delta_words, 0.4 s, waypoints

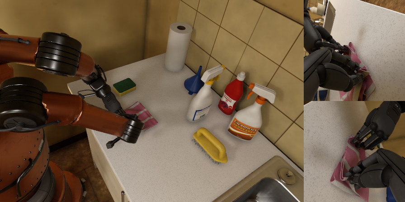R -20 739 518, 24 96 12, -32 -4 95, 0, tips 9 42 103, 16 44 106, 2 40 106, -11 38 102. L -82 747 598, 30 94 16, -58 4 81, 0, tips 13 -38 102, 19 -49 105, 4 -47 105, -10 -44 103. Camera 768, 6 73 68, 100 -8 0

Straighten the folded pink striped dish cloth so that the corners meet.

R down 7 tipaway 0t506517492i500485493m502492496r500500500 L right 6 down 10 near 2 cw 1t502487494i499512496m501504498r500500500
